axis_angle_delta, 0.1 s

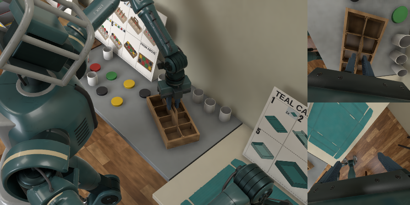R 500 -344 263, 0 0 -100, 0 -100 0, 110. L 421 225 92, -1 0 -100, 97 24 -1, 20. Base. Camera 269 -727 1124, 6 68 -73, 100 -8 1

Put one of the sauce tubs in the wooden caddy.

right position: 0.0 0.0 0.0
left position: 0.0 0.0 0.0; rotation: 0.86 -0.16 -0.49 0.1
base: 0.0 0.0 0.0
